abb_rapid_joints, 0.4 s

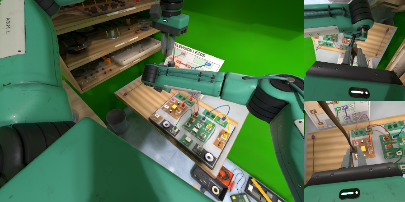R joints 91 -17 -103 77 55 -90 -71, 580 226 241, 63 -12 -76, -19 -98 0, 17. L joints 128 46 -108 105 117 -93 45, 530 232 471, 0 0 -100, 19 98 0, 17. Torso joints 756. Base. Head 32 50. Camera 122 44 702, 54 34 -77, 53 -85 0
T_ROB_R: MoveAbsJ [91.2,-17.1,-102.5,77.1,55.1,-89.7,-70.8], vmax, fine, tool0;
T_ROB_R: g_MoveTo 17.2;
T_ROB_L: MoveAbsJ [128.1,46.1,-107.9,105.5,117.1,-93.4,45.3], vmax, fine, tool0;
T_ROB_L: g_MoveTo 17.0;
Set_torso [755.9];
Set_base [0.0,0.0,0.0];
Set_head [32.1,49.8];

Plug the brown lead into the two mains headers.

T_ROB_R: MoveAbsJ [90.2,-17.4,-103.3,76.6,54.4,-89.1,-70.4], vmax, fine, tool0;
T_ROB_R: g_MoveTo 0.0;
T_ROB_L: MoveAbsJ [126.8,47.7,-108.5,106.5,114.5,-91.9,44.5], vmax, fine, tool0;
T_ROB_L: g_MoveTo 0.5;
Set_base [0.1,-0.1,0.0];
Set_head [32.1,49.7];
